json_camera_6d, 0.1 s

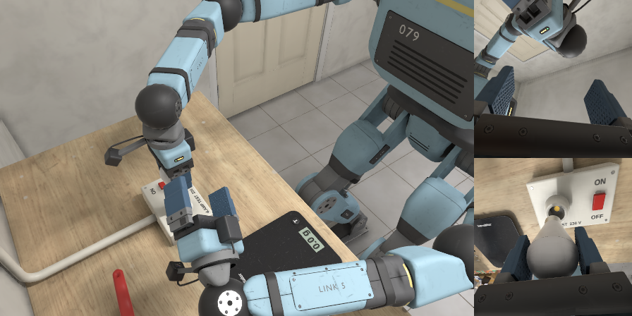R -125 35 756, 4 71 71, -54 -58 61, 55. L -60 56 592, -26 -87 43, -58 -21 -78, 94. Camera 750, -1 -67 -74
{"right": {"position": [-0.125, 0.035, 0.756], "rotation": [-0.840, 0.408, -0.359, -0.541, -0.577, 0.612], "gripper": 0.055}, "left": {"position": [-0.060, 0.056, 0.592], "rotation": [-0.768, 0.453, 0.452, -0.585, -0.209, -0.784], "gripper": 0.094}}

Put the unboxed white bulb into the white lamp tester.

{"right": {"position": [-0.126, 0.040, 0.762], "rotation": [-0.838, 0.428, -0.339, -0.545, -0.618, 0.567], "gripper": 0.045}, "left": {"position": [-0.060, 0.056, 0.592], "rotation": [-0.768, 0.453, 0.452, -0.585, -0.209, -0.784], "gripper": 0.094}}
